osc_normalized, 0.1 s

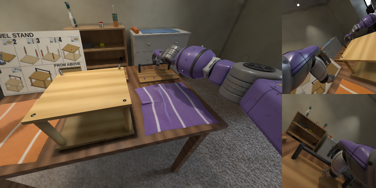R 853 -246 68, 50 0 -86, 86 0 50, 47, tips 15 16 124, 21 77 126, 4 78 126, -13 78 122. L 557 331 231, 33 -27 -90, -70 58 -43, 41, tips 15 -19 124, 21 -75 126, 4 -75 125, -12 -75 122. Base. Head -12 40. Camera 226 -18 352, 75 -16 -64, -21 -98 0

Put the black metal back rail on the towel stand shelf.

[0.007, 0.002, -0.005, 0.000, 0.000, 0.000, 0.12, 0.000, 0.020, 0.000, 0.000, -0.025, -0.006, 0.000, -0.025, -0.006, 0.000, -0.018, 0.000, 0.000, 0.000, 0.000, 0.000, 0.000, 0.000, 0.14, 0.000, 0.000, 0.000, 0.000, 0.000, 0.000, 0.000, 0.000, 0.000, 0.000, 0.000, 0.000, 0.000, 0.000, 0.000, 0.000, 0.000]
